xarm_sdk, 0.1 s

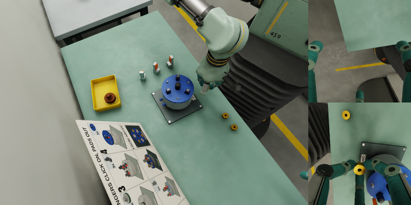R 390 -111 128, 0 0 -100, 72 -69 0, 18, tips 0 -17 147, 15 9 146, -14 9 146. L 487 304 217, 0 0 -100, 0 -100 0, 142, tips 0 82 147, 71 -41 147, -71 -41 147. Base. Camera 731 3 689, -28 -34 -90, -68 73 -6
right.set_servo_cartesian([390.3, -111.1, 128.4, 180.0, -0.2, 46.5])
right.set_gripper_position(107)
right.move_thumb(0.0, -17.3, 146.6)
right.move_index(14.5, 8.6, 146.4)
right.move_middle(-14.3, 8.6, 146.3)
left.set_servo_cartesian([486.6, 304.2, 217.2, -180.0, 0.1, 0.1])
left.set_gripper_position(850)
left.move_thumb(0.0, 82.0, 146.6)
left.move_index(71.1, -41.0, 146.5)
left.move_middle(-71.1, -41.0, 146.5)
base.move(0.0, 0.0, 0.0)

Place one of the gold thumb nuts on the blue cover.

right.set_servo_cartesian([418.4, -162.8, 165.1, 180.0, -0.1, 69.0])
right.set_gripper_position(19)
right.move_thumb(0.0, -6.6, 141.6)
right.move_index(0.7, 0.4, 138.6)
right.move_middle(-0.6, 0.5, 138.6)
left.set_servo_cartesian([486.5, 304.4, 217.2, -179.9, 0.1, 0.1])
base.move(0.1, 0.1, 0.0)
